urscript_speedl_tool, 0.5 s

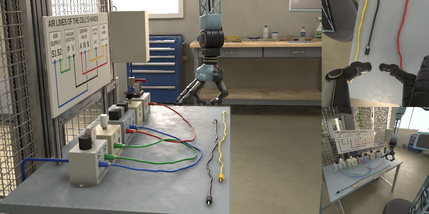R 192 415 1702, -4 100 0, -99 -4 -9, 18, tips 0 -22 158, 30 125 157, 0 20 160, -30 124 157. Base. Camera 493, -1 24 97, 100 2 0

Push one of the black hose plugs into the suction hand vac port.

speedl(in_tool([0.029, -0.046, 0.027, 0.02, -0.02, 0.30]), a=5)
rq_move(225)
set_thumb([0.000, 0.000, 0.000])
set_index([0.000, 0.000, 0.000])
set_middle([0.000, 0.000, 0.000])
set_ring([0.000, 0.000, 0.000])
set_base([0.000, 0.000, 0.000])
